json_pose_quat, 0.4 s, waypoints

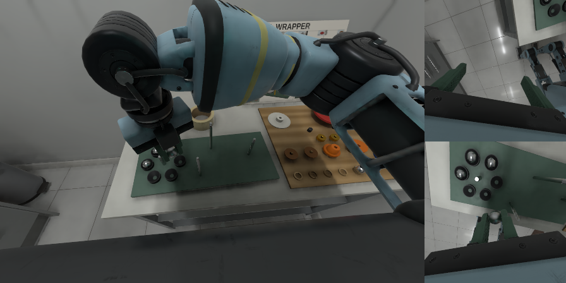R 386 74 154, 0 -1 -100, 49 -87 0, 24. L 304 408 261, 0 0 -100, -48 -88 0, 110. Base. Head -5 54. Camera 207 -6 437, 58 -5 -81, -8 -100 0
{"right": {"position": [0.386, 0.074, 0.154], "rotation": [0.003, 0.967, 0.253, -0.002], "gripper": 0.024}, "left": {"position": [0.304, 0.408, 0.261], "rotation": [0.001, -0.969, 0.248, 0.000], "gripper": 0.110}, "base": [0.000, 0.000, 0.000], "head": [-0.080, 0.950]}

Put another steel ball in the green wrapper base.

{"right": {"position": [0.387, 0.150, 0.110], "rotation": [-0.001, 0.963, 0.269, 0.000], "gripper": 0.019}, "left": {"position": [0.304, 0.408, 0.260]}, "head": [-0.080, 0.949]}
